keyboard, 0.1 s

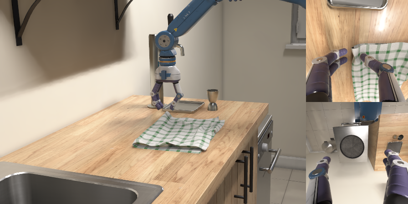R 375 6 1960, 0 100 0, -41 0 -91, 126, tips 0 -75 146, 12 74 147, -12 74 147. L 41 374 1492, -1 100 -1, 91 1 -41, 30, tips 0 16 146, 12 -31 147, -12 -31 146. Camera 1340, -1 23 97, 100 4 0

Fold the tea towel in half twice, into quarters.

L> d10 r1 w2 k2 j1 x1
